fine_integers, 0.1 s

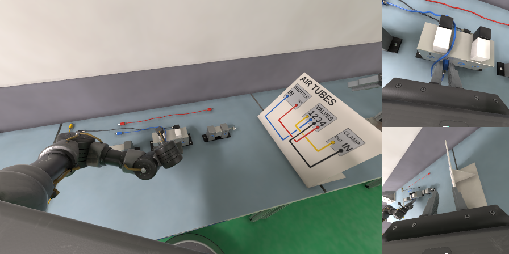R 715 -458 329, 39 62 -68, 37 -78 -50, 34. L 504 199 50, 58 28 -76, 43 -90 0, 14. Base. Head 12 50. Camera 128 15 670, 63 13 -76, 20 -98 0
71515,-45805,32888,-24041,-3080,-6704,3357,50389,19885,4981,-27484,-6185,-10082,1440,0,0,0,2013,8644

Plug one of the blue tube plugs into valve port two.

71388,-45812,32978,-24037,-3087,-6721,3357,50114,19816,5165,-27484,-6186,-10074,2640,-26,0,2,1997,8644
